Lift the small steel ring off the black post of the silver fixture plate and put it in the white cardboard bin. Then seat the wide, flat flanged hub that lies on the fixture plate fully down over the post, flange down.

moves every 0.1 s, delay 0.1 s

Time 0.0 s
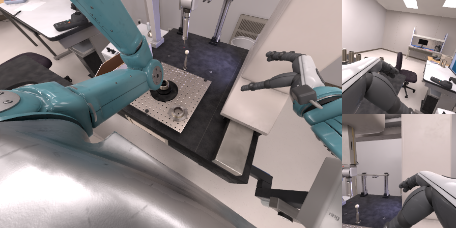C559 R564553319460558571562460568096t515488623i521606624m504606625e618565224 L425515353478555580597515516096t515512623i521394624m504394625e481562326

hold
L504504504499502500500t500494501i500506501m500506500
L510511510498506500500t500489501i500511501m500512500
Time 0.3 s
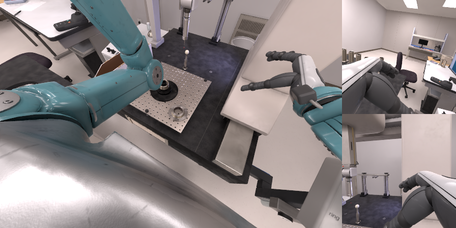C559 R564553319460558571562460568096t515488623i521606624m504606625e618565224 L425515353478555580597515516096t515512623i521395624m504394625e481562326

L517519517497511500500t500493502i500505501m500504500
L522525522496515501500t500484502i500510501m500506500e503523485
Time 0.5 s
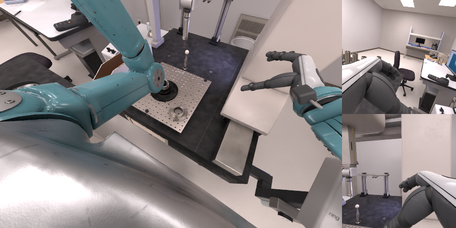C559 R564553319460558571562460568096t515488623i521606624m504606625e618565224 L428518356483557581598516510086t515504624i521403626m504402625e482564325

L526529523496517501500t500497500i500502500e495528485
L527532522495517500500t500493500i500505500e492529485
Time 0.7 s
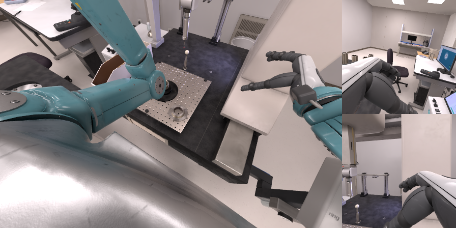C560 R562556316460558571562460568096t515488623i521606624m504606625e616568220 L432527357491559580599517499077t515497626i521407626m504403625e481571318

L526533520495518500500t501484500i500511501m500507500e490528484
L526533518495518501500t500504499i500499500m500501500e488527484
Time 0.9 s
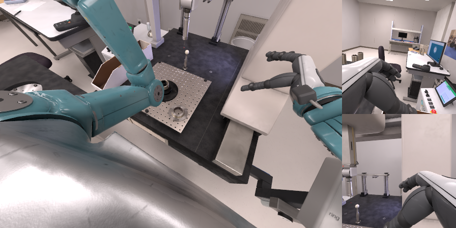C559 R564553319460558571562460568096t515488623i521606624m504606625e618565224 L441533366504563578597516482069t515493626i521410626m504407625e480577317

L526533515495518501500i500495499m500499500e487526483
L525534513495518500500e483526483
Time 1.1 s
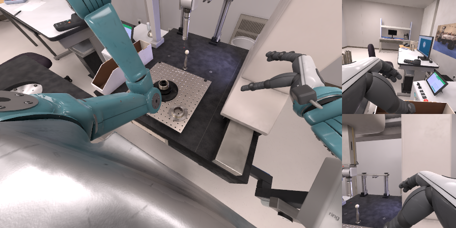C559 R564553319460558571562460568096t515488623i521606624m504606625e618565224 L445538369511565575595517472068t516492626i521411627m504408625e479580315

L525535511495518500500i500497499e486524480
L524535508495518500500e490522478
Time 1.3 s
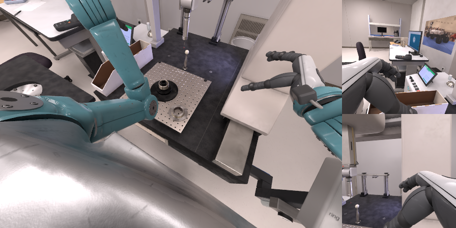C560 R562556316460558571562460568096t515488623i521606624m504606625e616568220 L451551368522568570589515457079t515500625i521406625m504406625e472592305

L525535506495518500500e484522478
L524536504495518500500e484521477
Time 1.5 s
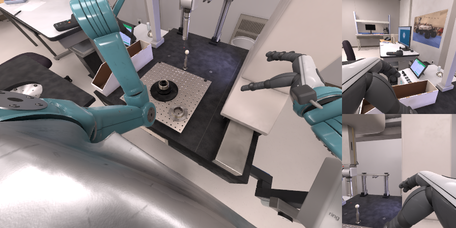C559 R564553319460558571562460568096t515488623i521606624m504606625e618565224 L457554373529570565584514447080t515501625i521406625m504406625e474591307

L522537502495518501500e480521477
L523538499496518501500e468521478
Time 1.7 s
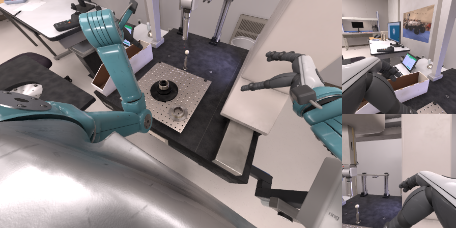C559 R564553319460558571562460568096t515488623i521606624m504606625e618565224 L462562374537573558576512436080t515501625i521406625m504406625e470595302

L522538497496518500500e456519479
L522538494495518500500e451515479
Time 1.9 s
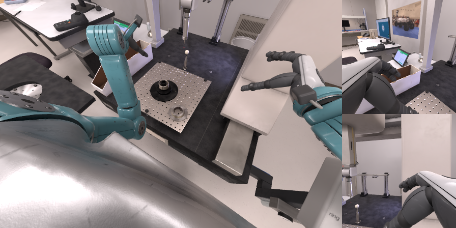C560 R562556316460558571562460568096t515488623i521606624m504606625e616568220 L465573369543575551567511427080t515501625i521406625m504406625e462603293

L522539492495518500500e449510480
L522540489495518501500e452506479
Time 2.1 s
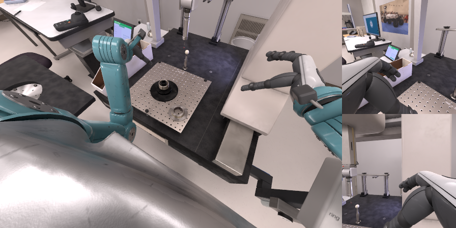C559 R564553319460558571562460568096t515488623i521606624m504606625e618565224 L472578371549577542557508418080t515501625i521406625m504406625e454603292

L520539488495518500500e466505478
L519537486495517500500e480504478
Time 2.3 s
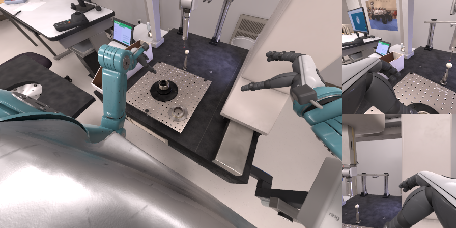C559 R564553319460558571562460568096t515488623i521606624m504606625e618565224 L477587368553578532546505411080t515501625i521406625m504406625e444604288

L516531488496513500500
L512522491498510500500
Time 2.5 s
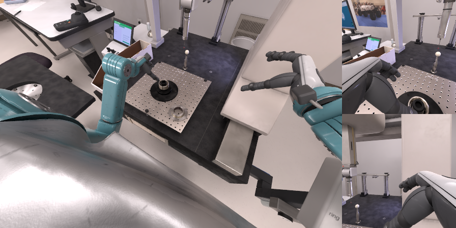C559 R564553319460558571562460568096t515488623i521606624m504606625e618565224 L482596365557580521534501406080t515501625i521406625m504406625e438606281

L507513494499506500500
hold
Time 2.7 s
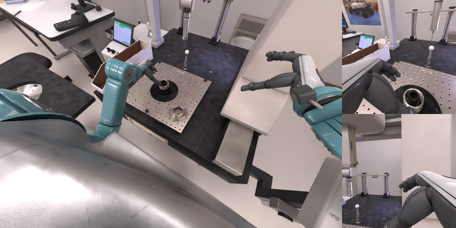C559 R564553319460558571562460568096t515488623i521606624m504606625e618565224 L483598363558580518529500404080t515501625i521406625m504406625e438606280

hold
hold
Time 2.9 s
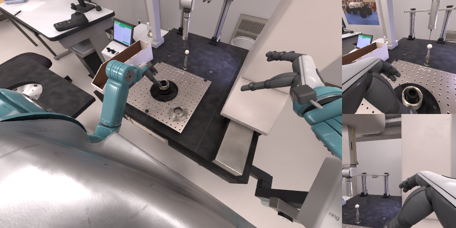C559 R564553319460558571562460568096t515488623i521606624m504606625e618565224 L484599363558580517528500404080t515501625i521406625m504406625e437606279

L504510502t500497500i500504500m500503500
L509520505i500503500m500501500e495500495
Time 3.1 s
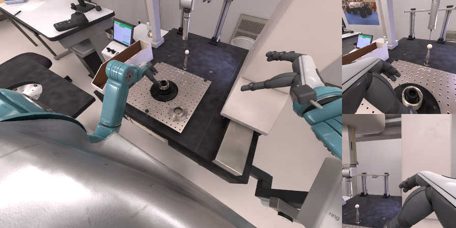C559 R564553319460558571562460568096t515488623i521606624m504606625e618565224 L484600363558580517529500404079t515500625i521407625m504407625e438606278

L512525506t500491501i500506501m500503500e490499497
L511525506t500497500i500504500m500504500e495500496
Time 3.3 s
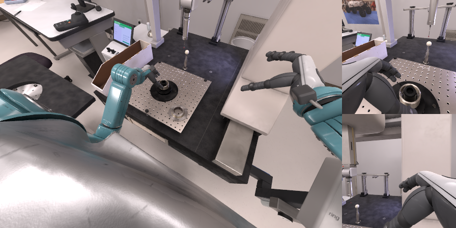C560 R562556316460558571562460568096t515488623i521606624m504606625e616568220 L484607361558580517529500404075t515498625i521409625m504408625e435609274

L510522504t500497500i500505500m500505500
L508517502t500499499m500505500
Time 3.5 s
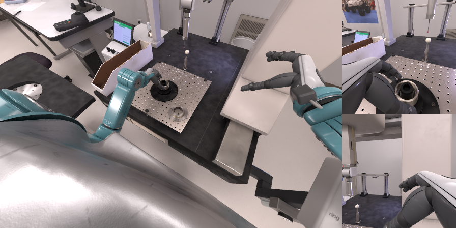C559 R564553319460558571562460568096t515488623i521606624m504606625e618565224 L489610365558580517528500404068t515494625i521412626m504410625e436606277

L504510501t500498500i500505500m500505500
Lt500497500i500499500m500505500
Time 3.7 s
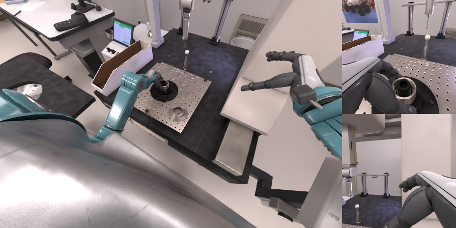C560 R562556316460558571562460568096t515488623i521606624m504606625e616568220 L488616362558580517529500404065t516494625i521413625m504413625e435609273

Lt500496500i500499500m500505500
Lm500505500
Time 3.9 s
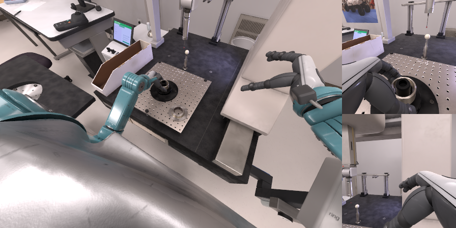C559 R564553319460558571562460568096t515488623i521606624m504606625e618565224 L490613366558580517529500404062t516492625i521414625m504416625e437607276

Lt500496500m500500499
Lt500496500m500499500
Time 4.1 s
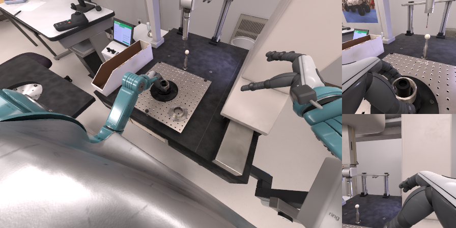C559 R564553319460558571562460568096t515488623i521606624m504606625e618565224 L490613366558580517529500404058t516489625i521413625m504418625e437607276

Lt500496500
Lt500496500
Lt500496500
Lt499496500
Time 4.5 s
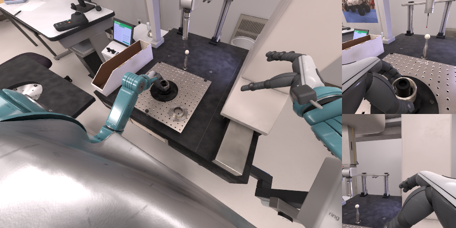C559 R564553319460558571562460568096t515488623i521606624m504606625e618565224 L490613366558580517529500404055t516485625i521413625m504417625e437607276

Lt500499500i500501500m500501500
Lt500494499i500505500m500503499
Lt501486498i500510500m500506499
Lt501481496i500512499m500507499
L500498500
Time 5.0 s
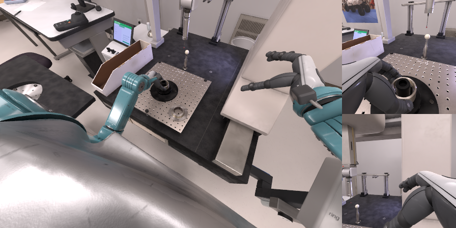C559 R564553319460558571562460568096t515488623i521606624m504606625e618565224 L490613366558580517529500404051t515483624i521416626m504418625e437607276

L500489500t501481496i499512499m500509499
L500478500i499513499
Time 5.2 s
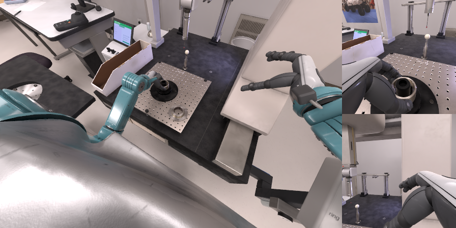C559 R564553319460558571562460568096t515488623i521606624m504606625e618565224 L490613366558580517529500404049t515482624i521416625m504418625e437606277

L497467501
L492461503
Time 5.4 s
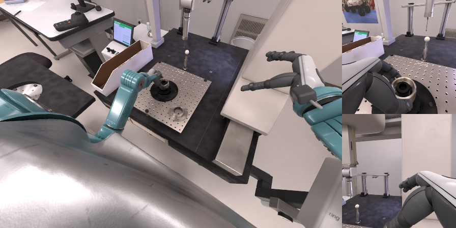C559 R564553319460558571562460568096t515488623i521606624m504606625e618565224 L490609366558580517529500404049t515482624i521417625m504418625e437606278

L484462505500503502500
L476469508501507505500
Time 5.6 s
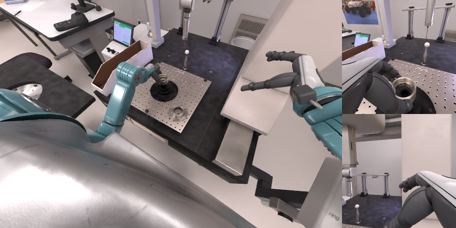C559 R564553319460558571562460568096t515488623i521606624m504606625e618565224 L488599367558580517528500404049t515482624i521417625m504419625e436604285

L468479511501511508500
L462487514501514510500
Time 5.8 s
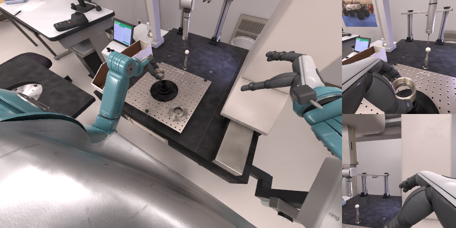C560 R562556316460558571562460568096t515488623i521606624m504606625e616568220 L482597364556582515524502403049t515482624i521417625m504419625e432606284

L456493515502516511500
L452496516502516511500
